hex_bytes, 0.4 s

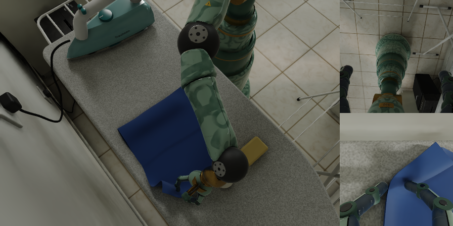R 34 628 35, -47 84 -26, -63 -12 77, 16, tips 0 -14 96, 0 13 97. L 468 389 416, 0 100 0, -77 0 -63, 83, tips 0 50 96, 0 -49 97. Camera 1533, 1 94 35, 100 -1 0

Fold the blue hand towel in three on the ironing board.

6D181079175E6E57A9CE1800800800800800800800800800800800800000800800800800800800
